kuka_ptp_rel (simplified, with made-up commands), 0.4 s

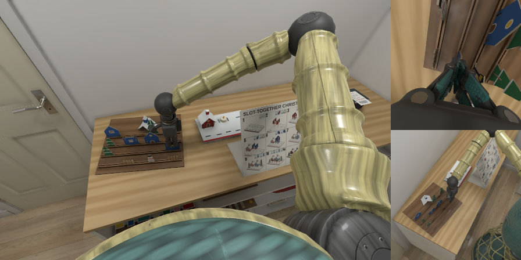R joints 106 40 53 117 90 61 1, 634 -138 75, 0 0 -100, 95 -31 0, 2. Torso joints 746. Base. Head -24 49. Camera 122 -32 742, 61 -26 -75, -40 -92 0

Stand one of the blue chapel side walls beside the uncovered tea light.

PTP_REL {A1 2.19, A2 0.65, A3 0.72, A4 0.78, A5 2.26, A6 1.46, A7 -0.83}
GRIP(0.0)
